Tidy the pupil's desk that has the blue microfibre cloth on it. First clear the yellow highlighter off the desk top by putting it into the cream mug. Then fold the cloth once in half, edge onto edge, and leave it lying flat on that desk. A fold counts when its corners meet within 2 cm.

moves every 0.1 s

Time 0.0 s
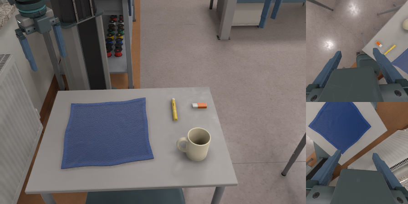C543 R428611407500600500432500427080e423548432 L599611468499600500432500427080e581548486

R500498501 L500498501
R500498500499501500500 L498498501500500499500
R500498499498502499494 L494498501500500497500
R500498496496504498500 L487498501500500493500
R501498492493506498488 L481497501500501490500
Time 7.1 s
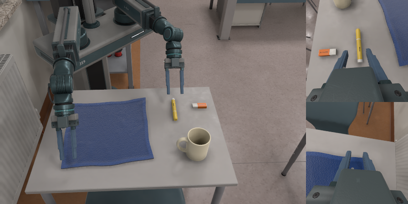C543 R431690381508575435401500487029e421642446 L523689461503573432400500495045e508642525

R500507500e500508500 L499507501e500508500
R500503500e500504499 L499503501e500504500
hold
hold
L500503500503500500500
L499508499506500500500
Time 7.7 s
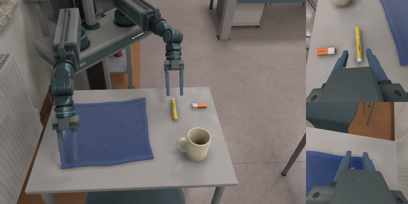C543 R431692380508575435401500487029e421644446 L523691461503574433400500495045e508644524

L498513497510500500500
L496517497513500501500
L497515498513500501500
L499512500511500501500
L499507501508500500500
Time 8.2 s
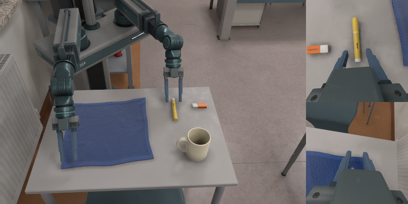C543 R431692380508575435401500487029e421644446 L522698459502586448400500495045e509644513

L500504501504500500500
L500501501502500500500
hold
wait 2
L500499501500500500460
L500499501501500500460
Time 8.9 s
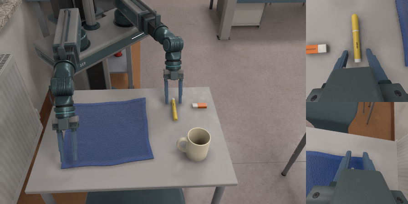C543 R431692380508575434401500487029e421645446 L522700459502589454400500495045e509645511

L500499501501500500460
hold
hold
L499498501500500500465
hold
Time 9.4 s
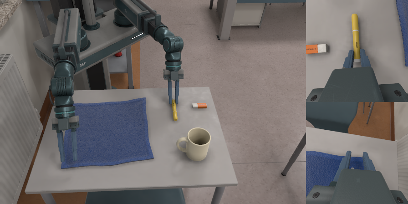C543 R431692380508575434401500487029e421645446 L522700460502589454400500495015e509645511

hold
L501498501500501498500
L502498500500501494500
L502497499501502489500
L502496498502503483500
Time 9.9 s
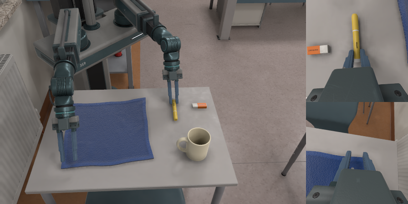C543 R431692380508575434401500487029e421645446 L522700459509589455400509497015e506645510

L503493495503504478500
L503488492504506474500
L502484488506508472500
L501481486508508471500
L501479483511508471500
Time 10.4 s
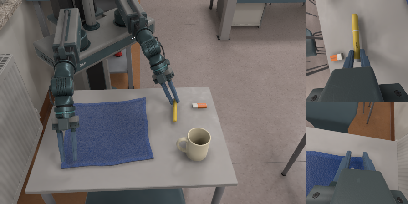C543 R431692380508575434401500488029e421645446 L524695454545580460416553512015e489645504

L502476482513507472500
L503474481514505473500
L504470481515503473500
L504467479517501474500
L502465478518500474500
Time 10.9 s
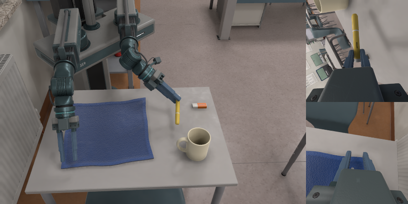C543 R431692380508575434401500488029e421645446 L525683445574561472449579534015e475645485

L501462477520498475500
L499460476520497476500
L498460473521495478500
L496460471523494480500
L495462467524493482500
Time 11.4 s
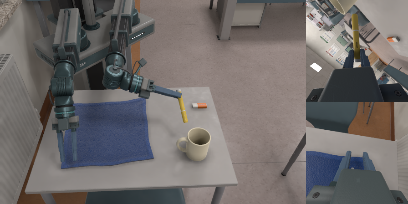C543 R431692380508575434401500487029e421645446 L525664431595530494480575564015e464645456

L496465463525493485500
L501472459526493489500
L506479458525493494500
L512487460522494498500
L515493464518496501500
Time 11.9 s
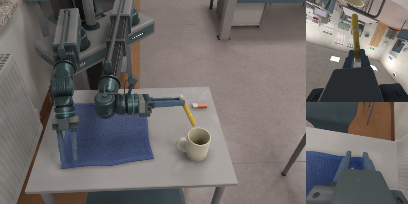C543 R431692380508575435401500487029e421645446 L526649407598507516482538591015e464645422

L513497474512498502500
L508498485507500502500
L504498495
L502498500
hold
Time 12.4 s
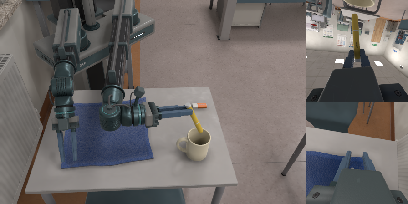C543 R431692380508575434401500487029e421645446 L530649399598507519480526595015e468645412

L500498501500500500500
hold
L500499501
L502504502499500503500
L505511503499500506500
L510520503498500510500
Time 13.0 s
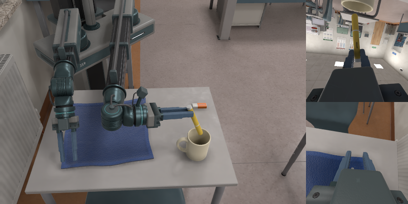C543 R431692380508575435401500487029e421645446 L531653399597513519479525594015e469645413

L514528502497500514500
L515531501497500516500
L514532500497500516500
L511529500497500515500
L508524500497500513500
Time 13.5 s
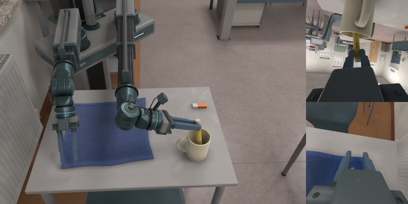C543 R431692380508575435401500487029e421645446 L538668399591537518472523593015e479645413

L505516501498500509500
L503509501499500506500
L501503501499500503500
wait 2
L500498501500500500517
hold
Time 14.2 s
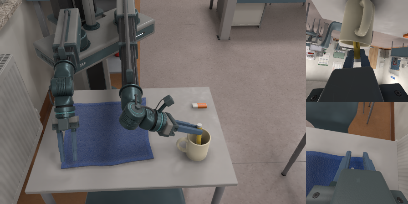C543 R431692380508575435401500487029e421645446 L539674398587546517470523593015e483645413

hold
hold
hold
hold
L499497501
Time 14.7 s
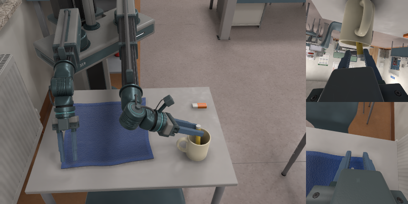C543 R431692380508575435401500487029e421645446 L539673398587545517470523593032e483645413

L496491501500500497500
L490484500499500493500
L477476498494501488500
L466475497487502487500
L463490496479503494500
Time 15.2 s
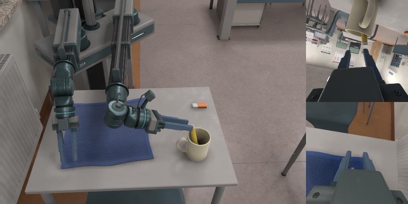C543 R431692380508575435401500488029e421645446 L530666397594533512476535590032e471645415

L468508495472503503500
L476521494469503511500
L480527493470502516500
L484528492471500518500
L486526492472499520500
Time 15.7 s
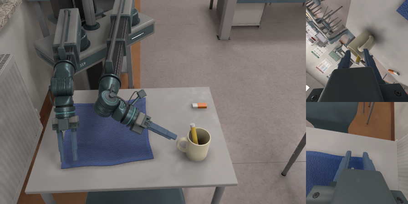C543 R431692380508575435401500487029e421645446 L516678392584552485464573558032e464645426

L488523493473499521500
L489520493474499522500
L489517494475498523500
L490514495475497523500
L490510496476496524500
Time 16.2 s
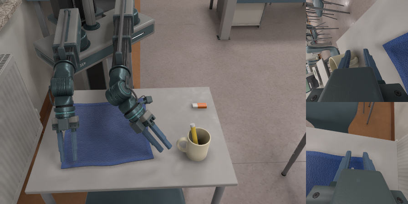C543 R431692380508575435401500487029e421645446 L511688389560569459432571519032e471645439

L489507497478495525500
L487505499480495527500
L484504500482495528500
L480503502485495529500
L476502503488496529500
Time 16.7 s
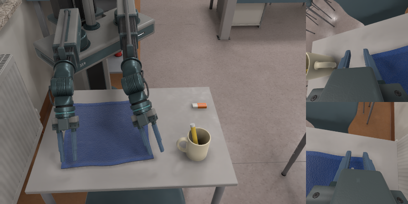C543 R431692380508575435401500487029e421645446 L502691388529574439405530492032e481645450

L474501503492497526500
L476501503495498521500
L483499502498499515500
L489499502499500509500
hold
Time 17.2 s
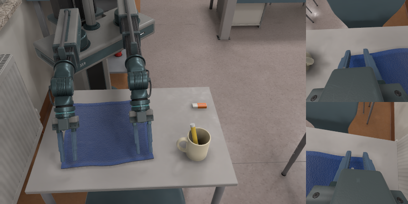C543 R431692380508575435401500487029e421645446 L493692388509575435401501488032e484645455

L498498501500500501500
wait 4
L500498502
hold
L500498502
hold
hold
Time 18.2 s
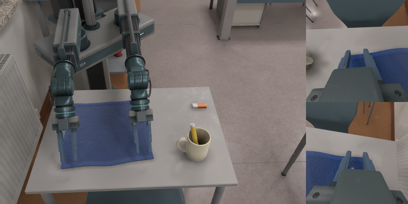C543 R431692380508575435401500487029e421645446 L492692389508575435401500488032e484645455

R499502501503500500500 L500502501503500501500
R499507501506501501500 L500507501506500501500
R499512500510501501500 L501512500510500501500
R499514500513500502500 L500515500514500502500
R499513500513500502500 L500515501514500502500
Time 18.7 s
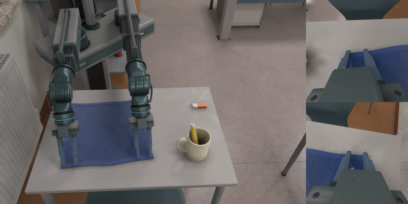C543 R430697380507584445401500488029e422644439 L492697388506584446401500488032e485644448

R500510501510500501500 L500511501511500501500
R500506501507500500500 L500507501507500501500
R500503501504500500500 L500503501504500501497
L500501502502500500500
hold
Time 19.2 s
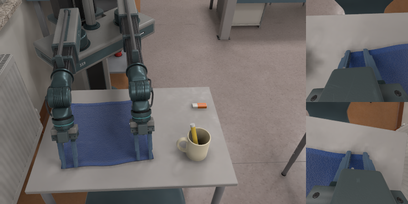C543 R430700380506589455401500488029e422644432 L492701388505590456401500488030e486644441

hold
L501501501
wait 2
R501500501501500500492 L500501501501500500490
R502500501501500500490
L500501501501500499496
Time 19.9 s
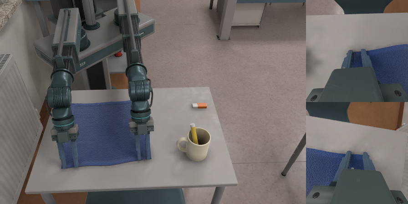C543 R430700380506589456401501488029e422644432 L492701388505590456401499488021e486644441

R503500500 L500501501501501499490
R503500500500500501490 L499501500
R502500500500500501490 L501501500501500499494
R502500500500500500493 L500501500501500499494
R502500500500500500495
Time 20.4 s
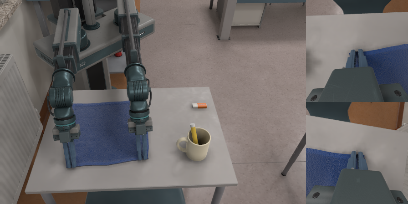C543 R432700381506589456401500488004e423644432 L491701388505590456401500489007e485644441

L501501500501500500500
hold
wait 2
R500499499499500500500 L501500500500500499500
R500497497497500500500 L501498498498500499500
R501494493495500499500 L501495494495500499500
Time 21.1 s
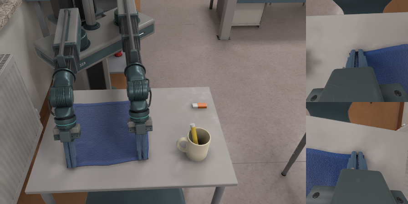C543 R432700380506589454401500488004e424645433 L491700388505589455401500489006e485645442

R501491490493500499500 L502491489493500499490
R501488486492500499500 L502489486492500499500
R502487484491501499500 L502488484492500499500
R502488482492501500500 L502488482492500499500
R502490483493500500500 L502489482492500499500
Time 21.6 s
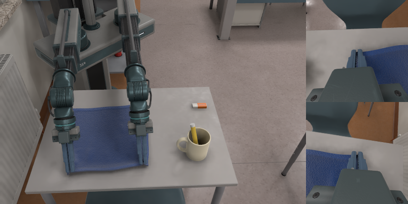C543 R433696373507582444401500489004e424644433 L492697381506583445401500489004e485644441

R502491483494500499500 L502490483493500499500
R502491484495500499500 L502491484495500499500
R501492488496500500500 L502493488496500500500
R501495493 L501495493
R501496497499500500500 L501496498
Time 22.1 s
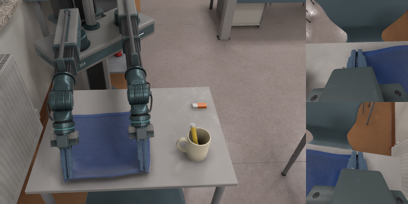C543 R434693364507577436401500489004e424645429 L493694372507578437401500489004e485645437

L500497500
hold
hold
hold
R499494503498500499500 L500494503497500499500
R499490506495499498500 L500490506494500500500
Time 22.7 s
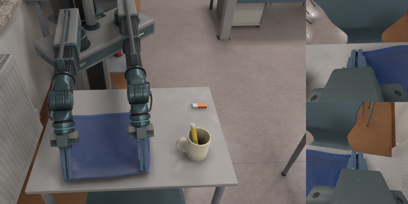C543 R434692364508575435401501488004e424645429 L493692373508576435401500489004e485645438

R499483511491498495500 L499483511490501501500
R499478515488497492500 L498478514487502503500
R498476519489495486500 L498476519486503507500
R497477521492493481500 L498476521486504510500
R497480522496491479500 L499479522489505511500
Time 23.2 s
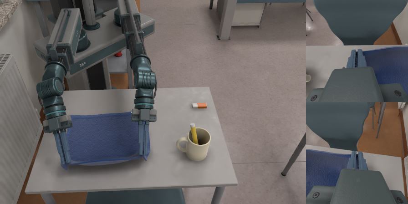C543 R433683372527561425404518480004e413644444 L492683380498561421401489494003e489644455

R498483522500490479500 L498483522492506512500
R498486521504489479500 L499486522495507513500
R498487522507489480500 L498488522497508514500
R498490522510488481500 L498491522499508514500
R498492522513488483500 L498493523501507513500
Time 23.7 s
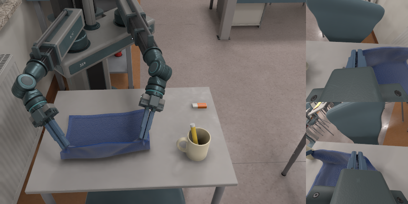C543 R431676384564550442425557467004e396644446 L491676392473550418407463508003e500644467

R498495523515488485500 L497496523503507513500
R498497524517488488500 L498497524504508512500
R498499525518487490500 L498499526506508511500
R497501527519487493500 L497501527507507511500
R497504529521488496500 L498504529509507510500
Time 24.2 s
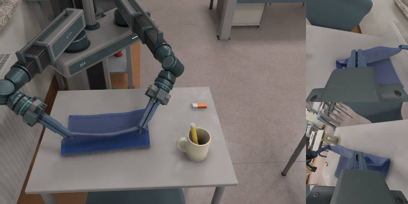C543 R430676397583550475444579475004e384644439 L489676406452550428419444515003e510644474

R496507531521489499500 L498507531511508508500
R496511535520489503500 L497511535513507505500
R495515538519490508500 L496515538514506502500
R496519539514493512500 L497519540514504498500
R496522539509495514500 L497523540514503494500
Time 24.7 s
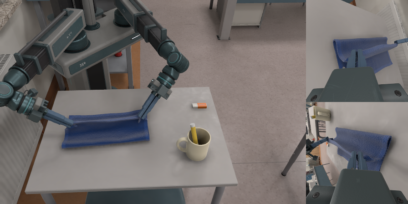C543 R427685416577563506437577491004e383644436 L488685425444563447422438508003e514644480

R496523537504497516500 L497524537513501490500
R496523531500499516500 L498524532512500489500
R497520525498500514500 L499520525510500489500
R497516519498500512500 L499516519508500490500
R498511512499500509500 L499511513506500493500
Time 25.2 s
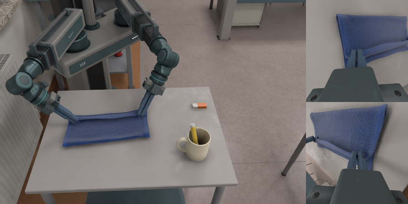C543 R425695430559581507420559490004e392644450 L486695439456581461412452499003e506644487

R499506507500500506500 L500506508504500496500
R499502504500500503500 L500502504
hold
L501499501500500499500
L501499501
R500499501500500500526 L501499501500500500527
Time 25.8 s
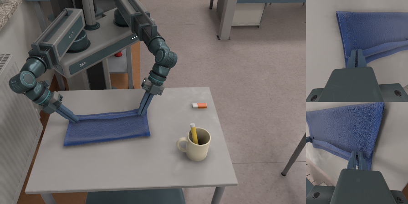C543 R425696431556583506418556491004e394644452 L486697440458583463411454498003e504644487

hold
hold
hold
hold
hold
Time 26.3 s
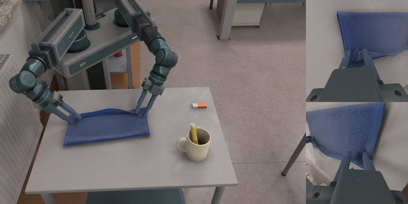C543 R425696431556583506418556491029e394644452 L487697440458583463411454498030e504644487

hold
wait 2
R500497500500500499500 L499497501499500501500
R500494500500500496500 L499494501498500503500
R500489501500500493500 L500489501496501507500
R500484501501500489500 L500483502494501510500
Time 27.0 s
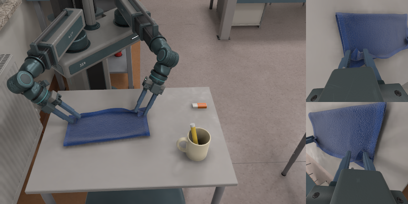C543 R425694431561579507421561491030e391645452 L486695440454580461414450500030e506645488

R500477501502500485500 L499478510494501514500
R500472501501500483500 L497473519494502516500
R500469502499501482500 L497471525494503517500
R500468502496502482500 L497471526496503517500
R500471501494504484500 L498472522498503517500
